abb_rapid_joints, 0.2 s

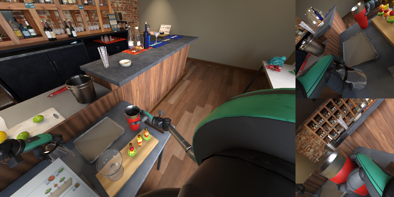R joints -3 15 9 77 112 -43 -18, 496 -236 106, 37 92 -13, 93 -38 0, 75, tips 15 6 125, 21 97 125, 4 94 125, -12 93 122, -28 93 108. L joints 62 48 -81 79 96 -43 -36, 533 180 121, -1 -1 -100, -56 83 -1, 58, tips 16 -11 125, 21 -82 125, 4 -86 125, -12 -80 122, -27 -80 109. Torso joints 458. Base. Head -36 39. Camera 70 -50 648, 63 -45 -64, -59 -81 0
T_ROB_R: MoveAbsJ [-3.4,15.0,9.3,76.9,111.8,-43.2,-18.2], vmax, fine, tool0;
T_ROB_R: g_MoveTo 74.8;
T_ROB_R: Set_thumb [15.0,5.6,124.7];
T_ROB_R: Set_index [20.8,97.2,125.4];
T_ROB_R: Set_middle [3.9,93.5,125.4];
T_ROB_R: Set_ring [-11.9,93.2,122.2];
T_ROB_R: Set_little [-28.0,92.5,108.0];
T_ROB_L: MoveAbsJ [62.4,48.1,-81.0,79.2,96.1,-42.6,-35.8], vmax, fine, tool0;
T_ROB_L: g_MoveTo 58.0;
T_ROB_L: Set_thumb [15.9,-10.9,124.8];
T_ROB_L: Set_index [21.0,-82.1,125.2];
T_ROB_L: Set_middle [3.7,-85.6,125.5];
T_ROB_L: Set_ring [-12.4,-80.4,121.7];
T_ROB_L: Set_little [-27.2,-79.7,109.3];
Set_torso [458.4];
Set_base [0.0,0.0,0.0];
Set_head [-35.9,39.4];

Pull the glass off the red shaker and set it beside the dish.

T_ROB_R: MoveAbsJ [-3.3,15.0,9.2,76.9,111.8,-43.1,-18.1], vmax, fine, tool0;
T_ROB_R: g_MoveTo 59.8;
T_ROB_R: Set_thumb [16.5,42.5,119.4];
T_ROB_R: Set_index [21.3,85.7,126.5];
T_ROB_R: Set_middle [3.9,79.9,124.7];
T_ROB_R: Set_ring [-11.7,87.3,122.7];
T_ROB_R: Set_little [-28.0,92.5,108.4];
T_ROB_L: MoveAbsJ [62.3,48.1,-81.0,79.2,96.1,-42.6,-35.9], vmax, fine, tool0;
T_ROB_L: g_MoveTo 42.8;
T_ROB_L: Set_thumb [16.1,-35.9,120.8];
T_ROB_L: Set_index [20.3,-68.3,123.5];
T_ROB_L: Set_middle [4.0,-78.0,124.4];
T_ROB_L: Set_ring [-11.8,-77.4,121.4];
T_ROB_L: Set_little [-27.2,-79.6,109.3];
Set_head [-35.8,39.4];
